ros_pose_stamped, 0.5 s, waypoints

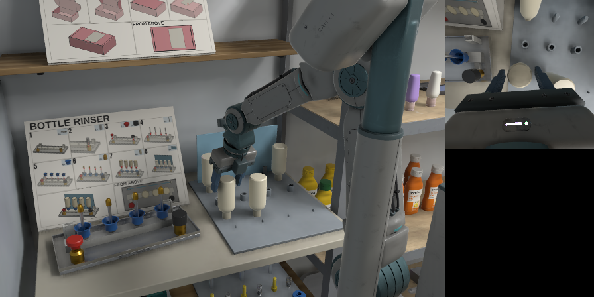R 489 130 114, 34 6 -94, 18 -98 0, 64. Base. Camera -456 497 633, 87 -33 -38, -35 -94 0
pose: {position: {x: 0.4895, y: 0.1304, z: 0.1142}, orientation: {x: -0.980, y: -0.088, z: -0.175, w: 0.016}}
gripper: {position: 0.0638}
base: {forward: 0.0000, left: 0.0000, turn_left: 0.000}

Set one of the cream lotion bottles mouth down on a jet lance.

pose: {position: {x: 0.4891, y: 0.1301, z: 0.1140}, orientation: {x: -0.980, y: -0.088, z: -0.175, w: 0.017}}
gripper: {position: 0.0366}
base: {forward: -0.0001, left: 0.0000, turn_left: 0.000}
